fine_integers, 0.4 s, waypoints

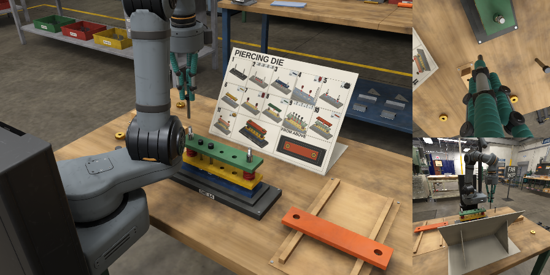R 469 48 223, 2 1 -100, -95 -33 -2, 17. Base. Camera -294 -560 686, 69 50 -53, 57 -82 -3
46919,4792,22348,-25412,18110,-83,1671,0,0,0

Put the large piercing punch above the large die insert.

40318,-10487,22153,-25576,18026,-158,989,-1,-3,0
